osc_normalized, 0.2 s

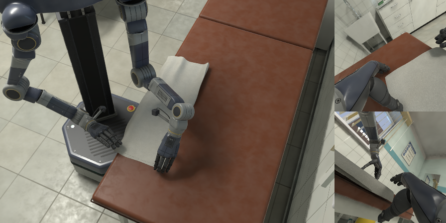R 396 -3 686, 80 38 -47, 42 20 88, 96, tips 15 -10 123, 21 104 125, 4 105 125, -13 104 122, -28 103 103. L 538 159 719, -10 -10 -99, -73 68 0, 96, tips 15 12 123, 21 -104 125, 4 -106 125, -12 -107 122, -28 -104 102. Camera 1214 -85 2073, -53 21 -82, 36 93 0

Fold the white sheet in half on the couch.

[0.051, 0.050, 0.015, 0.000, 0.000, 0.000, -1.00, 0.000, 0.000, 0.000, 0.000, 0.000, 0.000, 0.000, 0.000, 0.000, 0.000, 0.000, 0.000, 0.000, 0.000, 0.000, 0.000, -0.001, -0.065, 0.000, 0.000, 0.000, -1.00, 0.000, 0.000, 0.000, 0.000, 0.000, 0.000, 0.000, 0.000, 0.000, 0.000, 0.000, 0.000, 0.000, 0.000, 0.000]
